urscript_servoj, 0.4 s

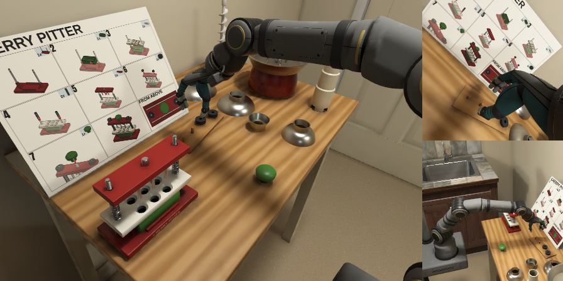R joints 49 32 42 78 -11 43 -11, 592 -131 101, -1 6 -100, 100 0 -1, 45, tips 13 11 104, 20 69 105, 5 68 105. Torso joints 389. Base. Camera 230 303 456, 45 -64 -62, -79 -61 5
servoj([0.8596, 0.5522, 0.7401, 1.3583, -0.1941, 0.7457, -0.1940])
rq_move(114)
set_thumb([0.013, 0.011, 0.104])
set_index([0.020, 0.069, 0.105])
set_middle([0.005, 0.068, 0.105])
set_torso([0.389])
set_base([0.000, 0.000, 0.0000])

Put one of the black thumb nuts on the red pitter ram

servoj([0.7990, 0.7873, 0.6623, 1.0974, -0.2713, 0.7654, -0.3010])
rq_move(111)
set_thumb([0.013, 0.010, 0.104])
set_middle([0.005, 0.069, 0.105])
